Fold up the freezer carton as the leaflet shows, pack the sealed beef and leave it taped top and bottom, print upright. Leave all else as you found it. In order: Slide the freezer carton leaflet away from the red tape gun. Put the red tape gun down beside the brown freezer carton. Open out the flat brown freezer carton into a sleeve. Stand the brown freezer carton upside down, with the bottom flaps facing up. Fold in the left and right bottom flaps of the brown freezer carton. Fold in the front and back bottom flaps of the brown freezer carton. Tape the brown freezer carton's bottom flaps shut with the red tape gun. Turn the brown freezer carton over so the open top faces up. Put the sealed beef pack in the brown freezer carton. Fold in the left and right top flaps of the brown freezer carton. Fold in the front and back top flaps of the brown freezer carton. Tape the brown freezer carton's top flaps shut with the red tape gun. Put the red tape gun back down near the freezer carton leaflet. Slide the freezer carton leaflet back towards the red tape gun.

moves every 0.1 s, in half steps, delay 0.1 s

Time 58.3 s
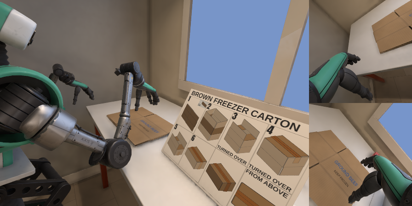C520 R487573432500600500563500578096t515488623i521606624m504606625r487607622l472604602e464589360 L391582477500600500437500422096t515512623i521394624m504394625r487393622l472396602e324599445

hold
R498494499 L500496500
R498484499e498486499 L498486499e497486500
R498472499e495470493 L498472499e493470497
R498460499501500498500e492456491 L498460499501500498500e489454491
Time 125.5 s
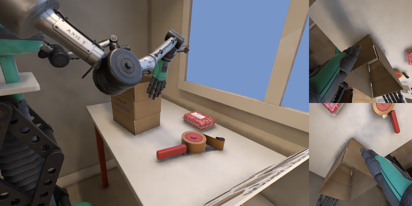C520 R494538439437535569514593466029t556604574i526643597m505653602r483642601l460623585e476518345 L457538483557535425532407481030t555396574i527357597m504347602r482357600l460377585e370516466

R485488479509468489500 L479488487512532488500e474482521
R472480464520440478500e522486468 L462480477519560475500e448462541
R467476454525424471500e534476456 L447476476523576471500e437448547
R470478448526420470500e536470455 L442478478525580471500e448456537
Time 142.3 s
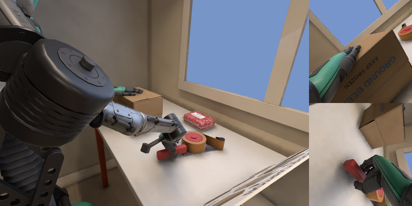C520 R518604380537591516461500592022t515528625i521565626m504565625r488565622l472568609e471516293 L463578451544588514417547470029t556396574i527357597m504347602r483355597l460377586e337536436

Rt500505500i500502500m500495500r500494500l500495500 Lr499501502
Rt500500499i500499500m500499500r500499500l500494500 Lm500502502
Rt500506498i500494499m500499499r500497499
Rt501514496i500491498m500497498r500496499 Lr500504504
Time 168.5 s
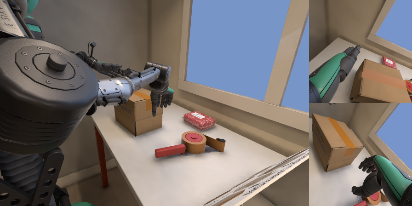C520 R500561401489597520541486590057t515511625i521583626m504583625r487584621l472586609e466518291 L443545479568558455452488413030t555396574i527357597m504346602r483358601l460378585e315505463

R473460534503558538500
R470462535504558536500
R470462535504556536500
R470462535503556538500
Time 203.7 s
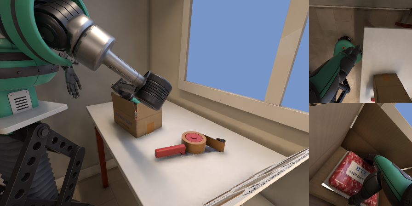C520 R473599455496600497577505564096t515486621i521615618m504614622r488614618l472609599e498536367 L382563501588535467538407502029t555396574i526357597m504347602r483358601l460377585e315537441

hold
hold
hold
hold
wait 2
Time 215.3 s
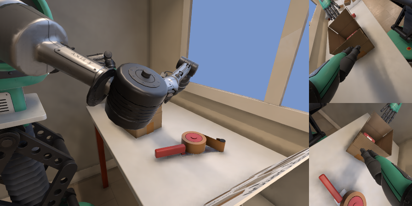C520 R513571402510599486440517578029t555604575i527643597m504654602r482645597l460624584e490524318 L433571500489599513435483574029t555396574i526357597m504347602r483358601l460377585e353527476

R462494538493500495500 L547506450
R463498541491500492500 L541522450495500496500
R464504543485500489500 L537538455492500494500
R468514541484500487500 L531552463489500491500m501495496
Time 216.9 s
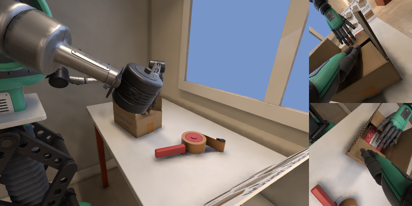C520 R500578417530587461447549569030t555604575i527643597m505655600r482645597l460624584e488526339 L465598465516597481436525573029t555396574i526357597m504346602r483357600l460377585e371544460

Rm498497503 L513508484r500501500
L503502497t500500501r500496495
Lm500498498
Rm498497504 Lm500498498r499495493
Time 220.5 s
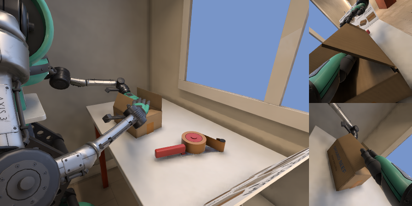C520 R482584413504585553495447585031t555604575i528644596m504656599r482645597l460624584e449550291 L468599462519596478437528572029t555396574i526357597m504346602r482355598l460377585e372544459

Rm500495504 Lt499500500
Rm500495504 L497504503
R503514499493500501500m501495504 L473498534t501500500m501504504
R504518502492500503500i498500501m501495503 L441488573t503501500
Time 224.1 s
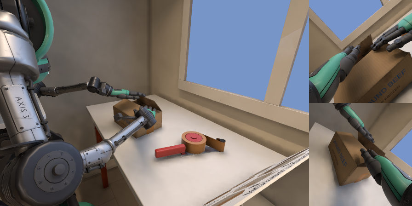C520 R485593416494589544501456590031t555604575i527644596m504655600r482645597l460624584e453552299 L465585448537592514416540462030t555396574i528355595m504347602r482355597l460375583e341557439

R516434487i500498503 L492554494501500498500r501500500
R534412467m502495505 L493550495500500500500i499504505r500499500l499504504
R549406445503500499500m500498502r496512488 L492558494499500502500t498499501i500504505l499504504
R550420428i500501499m498502498r497506493 L493556495498500499500t500500501i500504505l500505504e496504483
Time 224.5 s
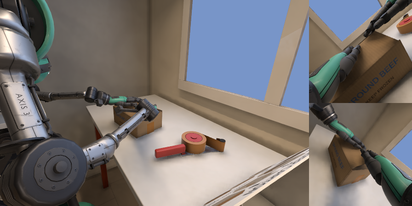C520 R489580411494590543501457590027t555604575i527642599m506650606r483643600l460624584e458546292 L464594447541589517418545465029t555396574i527357597m504347602r482355597l459376584e338559434

R548428427i500501498m498504496r500501499 L494552498498500499500l500504503
R534452449 L496540498l501503502
R516480478 Lt501500500l501501500
Ll501500499
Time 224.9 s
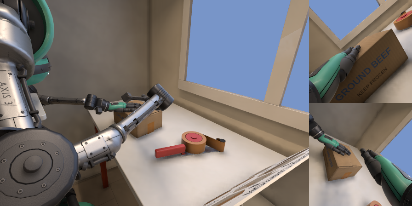C520 R497568399494590544500456590029t555604575i527643597m505653602r482645597l460624584e460539285 L464599447544588518419548465028t554396574i526357598m504347602r482355598l459379587e338559432

R502500501 Li500502502l500500498
R502500501 L497522501t501501500r501500500l500499497
Rt507495502i499497504m500499501 Ll501498496
Rt522473516i498491510m500491508r501496505l500499501 Lt501501501l501498495
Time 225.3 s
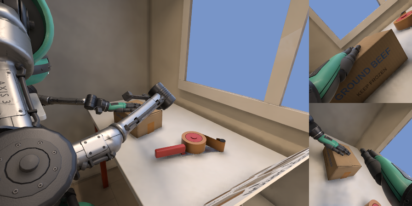C520 R497568399494590543500457590029t555604575i527643597m505653602r482645597l460624584e460539285 L464599447544588517419547465029t555395574i527357597m504346602r482355597l460378586e338559432

Rt518444535i496477520m500474518r502488512l503495506 Lt501501501i500502502l500497495
Rt489419545i495469522m499466518r503478517l506490511 Ll499498494
Rt442410534i497477515m499467513r504470518l510484515 Lt502502502l500501501
Rt447439516i498485508m500478506r503480511l508488510 Lt502502502r500501501
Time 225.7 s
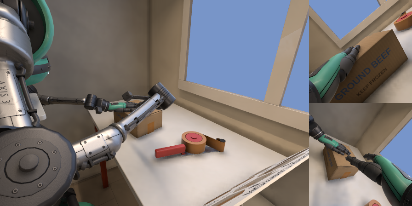C520 R497568399494590543500457590068t567537617i522617619m504623621r485628612l465617592e460539285 L464599447544588516419547464028t554395573i527357597m505346601r483354597l460375580e338559432

Rt463466500i499493503r502484506 Ll500501503
Rt486487497l502496503 Ll500501502
R503502499499500497500t493501500i500497501m500497500r500494501l501496503 Lt501502503r499502501l500501502
R521512485490494483500t496511501i500492502m500492500r500492501l502493505 Lr499502502
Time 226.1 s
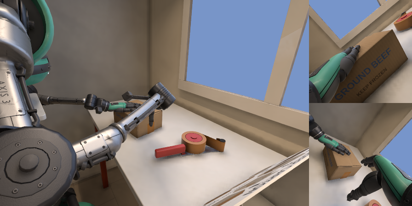C520 R497568399494590543500457590096t517488623i521606624m504607625r488607621l471606601e460539285 L464599447544588516419547464029t554395573i527357597m505346601r483354597l460376584e338559432

R544528469478486465500t499513501i500488501m500488500r500487500l501490505 Lm500501502
R559538458469480454500t500510500i500486500m500488500r500488500 Lt502502503r500501501
R563542453466480451500i500489500m500488500r500488500l500494503 Lt503502503r500502502
R563542453467480449500i500496500m500495500r500495500l500493503 Li500501502m500503503r500502503
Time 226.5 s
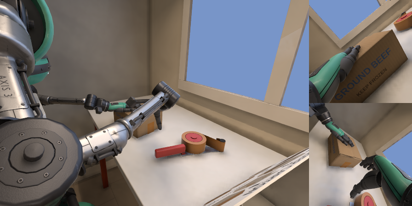C520 R507574391513595529482474595074t515503627i521591625m504594625r488594621l472596606e466533283 L464599446544588516419547464029t555396574i527357597m504346602r482355597l460377585e338559432

R561542454466480451500t500502498i500497500m500495500r500495500 Lm500504504r500503503
R541528470477486466500t500502500i500495500 L497524503502500505500m500503503r500502503l500501501
R518512488489494485500t499500500i500499500m500499500r500499500 Li500503503m499500500r500502502
Rt500505500i500498500m500499500r500499500 Li499503503m499500500
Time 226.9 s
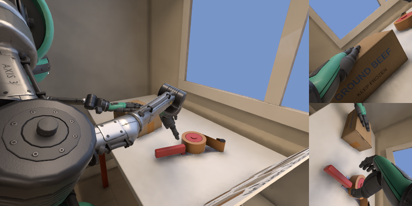C520 R518581383538592514467499594066t515505625i521585625m504587625r488588621l472590609e468529282 L464599447545588516419547465029t555396574i527357598m505347603r482355598l460377585e338559432

R502500501t500515500i500494500m500496500
R502502501t500502500i500499500m500497500r500498500l501498500 Li500501500m499500500
R500528500t500503500i500495500m500495500r500495500l501495500 Lr500501502
R497560497t500502500i500495500m500495500r500495500l500495500 Lt501501502
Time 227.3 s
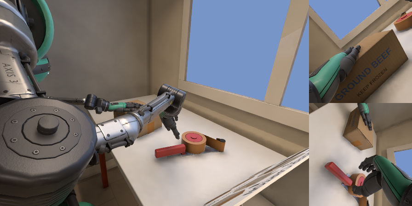C520 R518581383539591513467500594056t515513625i521583625m504584625r488586621l473588609e468530283 L464599447544588516419547465029t555396574i527357597m504346602r482355597l460377585e338559432

R497576497t500503500i500495500m500495500r500495500l500495500 Ll500499500
R499574497500502500500t500503500m500495500r500495500l500495500 Lt502502502i500500501m500501500r500502502
R500568500t500504500i500497500m500498500r500496500 Lr500503503
R499564502t500500499i500499500r500499500l500499500 L497522503i500501502r501502502
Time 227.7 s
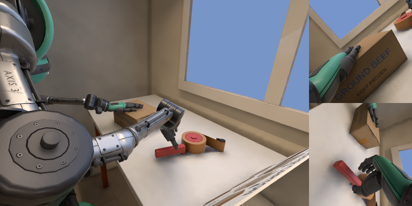C520 R517596382538592513468500595048t515515625i521578626m504578625r488580621l473581609e465535285 L464599446544588517419547464029t555396574i527356596m504346601r482355597l460376584e338559432

R499542502t500503500i500498500m500498500r500499500l500499500 Lm501502502l500501501
R502518501t500499500i500501500m500499500 Lm501500500r500502502
Li499501501
Rt500499500
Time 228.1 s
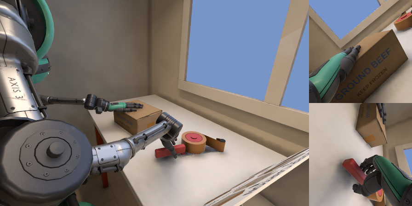C520 R517603382538591513468500595044t515517625i521576626m504577625r488578621l473580609e464538287 L464599447544588517419547465030t555396574i527356597m504346601r482355597l460377585e338559432

Rt500502500i500498500m500498500r500498500l500498500 Lm500501502l499500500
Rt500505500i500495500m500495500r500495500l500495500 Lm500501501
Rt500505500i500495500l500495500 Lm500500501l500500499
Rt500505500i500494500m500495500r500495500l500495500 Li500502502m500501501l500500499
Rt500505500i500494500m500495500r500495500l500495500 Lr500503503l500501500
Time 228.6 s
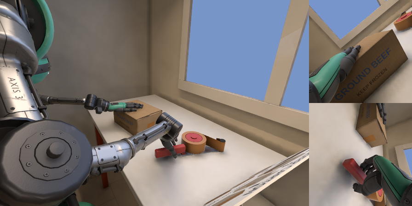C520 R517603382538591513468500595036t515521625i521572626m504572625r488574622l473575609e464538287 L464599447544588516419547465030t555396574i527356597m505346601r482355597l460377584e338559432

Rt500504500i500494500m500495500r500495500l500495500 Ll500501501
Rt500505500i500494500m500495500r500495500l500495500
Rt500505500i500499500m500495500r500495500l500495500 Lm500501502
Rt500505500m500495500r500495500l500495500 Lr500503503l500499500
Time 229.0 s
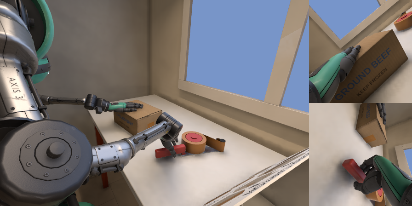C520 R517603382538591513468500595025t515526625i521566626m504566625r488567622l472569609e464538287 L464599447544588516419547465030t555396574i527357597m505346601r482355597l460377584e338559432

Rt500505500m500495500r500495500l500495500
Rt500505500m499500500r500495500l500495500 Lm499501501r500503504l500501501
Rt500505498i500496499m500498499r500499500 Lr500504504
Rt501512496i500492498m500496498r500498499 Lr500503504l500501500
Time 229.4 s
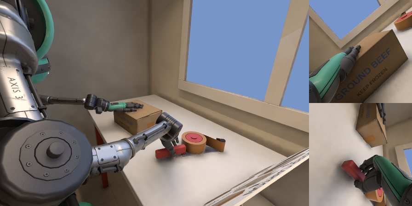C520 R517603382538591513468500595021t515529625i521567626m504564626r488563622l472562609e464538287 L464599447544588516419547465030t555396574i527357597m504346602r482355597l460377585e338559432

Rt501518493i500490497m500494497r500496499 Li499501501
Rr500496499 Lt501502502l500500501
Ri500492498m500494498l500499500 Lr500503503l500500501
Lt501502502
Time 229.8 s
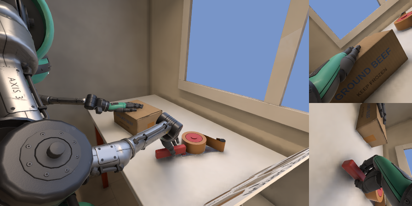C520 R517603382538591513468500595017t515531624i521563625m504563625r487563622l472561609e464538287 L464599447544588516419547465029t555396574i527357597m504346602r482355598l460377585e338559432

Lt499501502m500501502l500499499
Ll500500499
R502496501 Lt499500501m500501501
R506464502499500502500 Lt498500501i500501501m500504504
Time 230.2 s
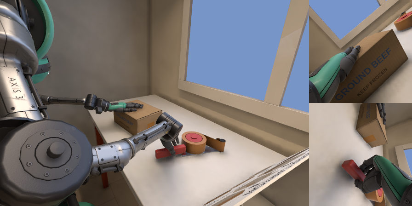C520 R517603382538591513468500595017t515531624i521563625m504563625r487563622l472560609e464538287 L464599447544588516419547465029t554396575i526357597m504346602r482355598l460377585e338559432

R509422504499500506500 Lt497500501m500505505r500502503
R515394506499498508500 Lm500501500
R517388507499498508500t502516495m501493497r501494498 Lt497500501i500501501m501500499r500502502
R520388509501496509500 Lt497499501m501500499r500501501
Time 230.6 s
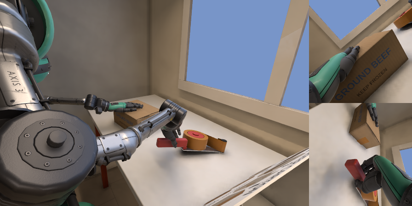C520 R519588382534593512466500594017t515531624i521563625m504564626r487564623l472560609e469531285 L464599447545588517419548465028t551395574i526357597m504347603r482355598l460377585e338559432

R525390508504494510500 Lm501500498
R533394510507492514500 Li500501502m501501498r500502502
R540398513513490516500 Lt500501501i501501502r500502502
R548406516520492519500 Lt501502502i501501501m501503500r501502502
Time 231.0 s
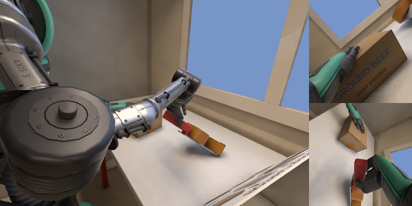C520 R524566384526595517462494592018t516531624i521563625m505565626r488559621l472560609e476526288 L464599446544588517419547465027t550394574i526357597m504347602r482355597l460377585e338559431

R554416516526494522500 Lt502502502i501500501m500498497l500500501
R557418515527500524500 Lt502502502m500496494
R556414517526506522500 Lm500499500
R538436512517506516500 Lm500500501l500499499
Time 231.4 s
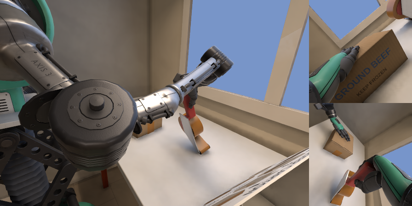C520 R534548387510594533463472589018t516531624i521563625m505565626r488559621l472560609e482527298 L464599447544588517419547465029t551395574i527356597m505345597r483355597l460376585e338559432

R517470505 Lt500501502m500499502l501500500
Li500502502m500501503
Rt499516495i499491497m500492496 Ll500500499
Li500501501
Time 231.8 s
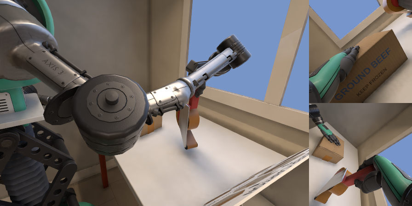C520 R537542388507592538466466588018t517531624i521563625m505564626r488559621l472560609e483526300 L464599447544588517419547465029t551395574i527356597m505345600r482355597l460376584e338559432

Lr500503503l500501501
Lm499501501
R501500503 Li500501501
R501500503502500501500
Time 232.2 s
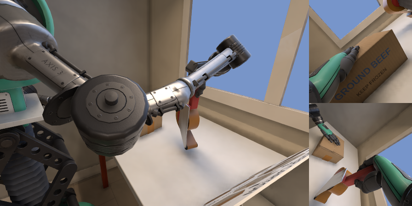C520 R537542388507592538466467588018t516531624i521563625m505564626r488559621l472560609e483526300 L464599446544588517419547465029t551395574i527356596m505346601r482355597l460377585e338559432

hold
R501498503 Lm500501501
hold
R501502503t498512497i500494498m500494498 Lr500503504
R502510501t498510498i500495499m500495498 Li500502501m500502502
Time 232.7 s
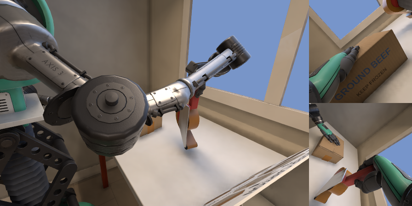C520 R537543389507592538466466588018t516531624i521563625m504564626r488559621l472560609e483527300 L464599446544588517419547465028t551395574i527356596m504346601r482355597l460377585e338559432

R502522501t498508498i500496499r500501500
R504530502t499508498i500497499
R505532504t499507498i500498499 Li500502502r501502503
R508528506m500496498r500501500 Li500501502
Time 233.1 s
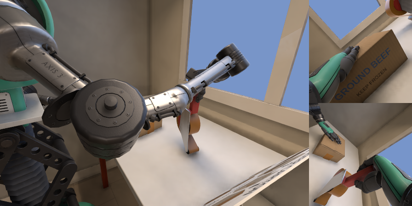C520 R538548389507592538466466588019t515529624i521563625m504564626r488560621l472560609e482529301 L464599446544588517419547465028t551395574i527357596m504347602r482355598l460377585e338559432

R510524507t500507499i500499500 Lr500502502
R509530504t500506499m500496499 Li500502502r500502502
R507534503r500501500 Li500501502
R506528502m500498500 Lt499501502i500501502m500501502
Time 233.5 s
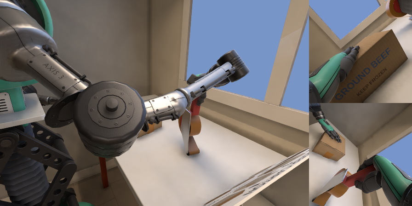C520 R539551389507592539466466588019t514528625i521564625m504562625r488562621l472560609e482529302 L464599447544588517419547465028t551395574i527357597m504347602r483356598l460377585e338559432

Li500500501
R501516503r500499500 Lt501502502
Rt501507499 Li500501501m500500501r500501500
Rt502513497i500495499m500498499r500498499 Lt501501502i500502502r500501500
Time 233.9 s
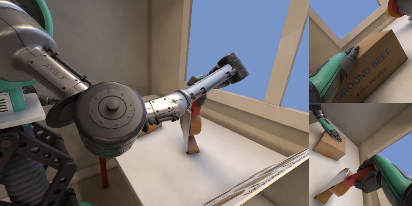C520 R539551389507592539466466588019t514528625i521564625m504562625r488562621l472560609e482530303 L464599447544588517419547465028t551395575i527357597m505346602r483356598l460377585e338559432

R501514503t503525492i499489497m500494498r500497499 Lt500501501r500501500
Rt505536484i499483493m500491496r500496499 Li499500500m499502501r499501499
R501512503t505536484 Lm500501500r500500498
Rt505537483i500482493m501490496r500497499l500499500 Lm500501501r499499497
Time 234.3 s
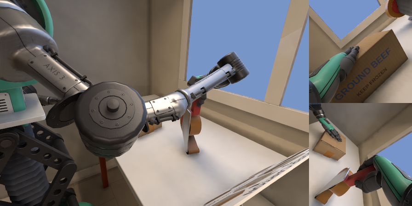C520 R540552389507592538466467588017t515531624i520563625m504562625r488560620l472560609e482529303 L464599447544588517419548465028t550395574i527357597m504347603r483356598l460377585e338559432

R501510503t505536484 Lt500500501i500500499m500500499r499498496
Lr499497494
Lt500501501m500500499r499497495
R501510503 Lt501501501m500500499r499496493
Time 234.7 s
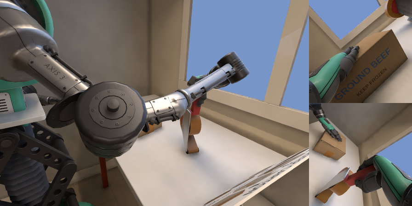C520 R540552389508592538466466588016t515531624i521563625m505562625r488559620l472559609e482529302 L464599446544588517419547465028t550394574i527357596m504347603r482354597l460377585e338559432

R501510503501500503500 Lm500500498r499496493
Lt501501501i500500501m500500498r500498497
R498492504 Lm500499497r500499499
R492450509503496503500 Lm500498496
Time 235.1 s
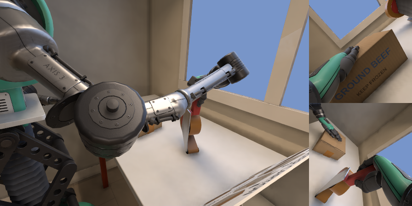C520 R539551389508592538466467588016t515531624i522563625m505562625r488559620l472559609e482529302 L464599447544588517419547465028t550394574i527356596m504346602r482354596l460377585e338559432

R479412519507490503500 Lm500498495
R455406535513480505500 Li500500499m500497494l499500500
R432424547518472508500i498480493r500500501 Lt500501502m500497495
R425432555522466509500 Li500501501m500501502
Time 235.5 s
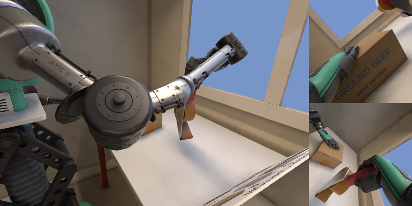C520 R530535396499589545457459580016t516531624i521563625m505562625r488558620l472559609e485528306 L464599447544588516419547465030t550394574i527355595m504343597r482352594l460376584e338559432

R424436557522466509500 Ll500502502
R424444561520470509500r500498500 Lm500504505l500502502
R424450568517476507500 Li500502503
R423456574514482508500e503510545 Ll500502502
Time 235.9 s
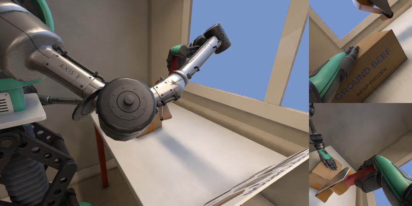C520 R514523408485582555444447563016t516531624i520563626m505562625r488558621l472559609e486530315 L464599446544588517419547465029t550394574i527355596m504346600r482352594l460377584e338559432

R421464579510488507500r501498499 Li500502503m500501502
R424472583508494506500 Li501501501m500502502l500502502
R425476585507498505500 Ll500502503
R427478586507500505500 Li501502502m500502502
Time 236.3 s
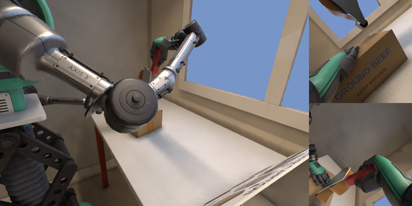C520 R498516425478579558442442557016t516531624i520563626m505562625r488557620l472559609e486532325 L464599447544588517419547465028t550395574i527356597m504346601r482352594l460377585e338559432

R428482587 Li500502502m500502503
R428486589 Lt501501501i500501501
R425494590500502500500 Li500501500l500501501
R424500592497502497500 Li501501500
